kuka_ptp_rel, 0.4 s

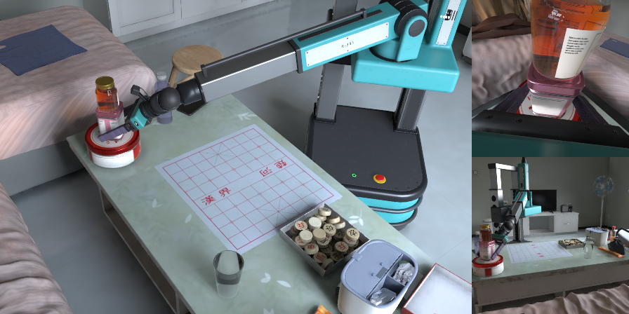R joints 62 77 302 -45 -32 56, 424 -932 103, 2 -83 -56, -100 -2 0, 103. Torso joints 350. Camera 1729 -315 1192, -75 -10 -66, -16 99 3

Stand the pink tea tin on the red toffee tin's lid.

PTP_REL {A1 -0.13, A2 0.01, A3 -4.1, A4 -0.13, A5 -0.06, A6 0.16}
GRIP(127.6)
